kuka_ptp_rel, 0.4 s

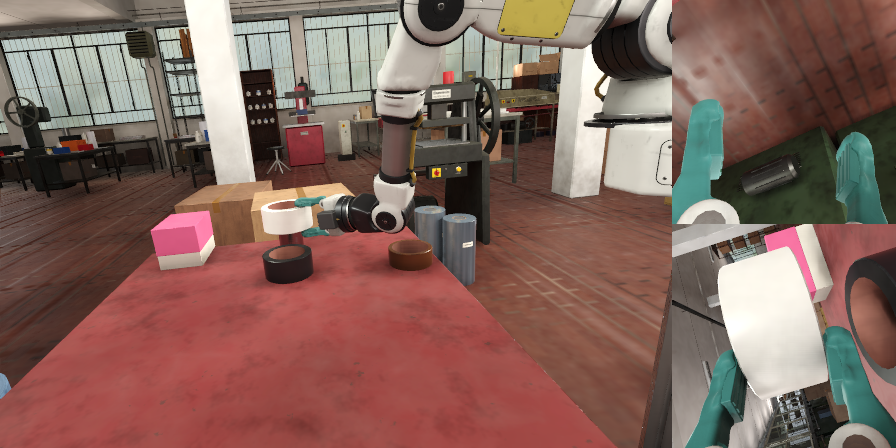R joints 50 71 -21 105 22 -69 -73, 196 -689 123, 13 -98 -14, -2 14 -99, 48. L joints 15 51 65 76 134 -80 -132, 509 -14 317, 0 0 -100, 0 100 0, 72. Torso joints 734. Camera 708 -163 325, -72 -63 -29, -64 77 -9

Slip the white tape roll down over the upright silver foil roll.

R: PTP_REL {A1 12.86, A2 4.66, A3 -10.87, A4 -12.93, A5 -29.85, A6 -3.45, A7 15.97}
R: GRIP(37.8)
L: PTP_REL {A1 0.00, A2 0.07, A3 -0.01, A4 -0.18, A5 0.01, A6 -0.09, A7 -0.14}
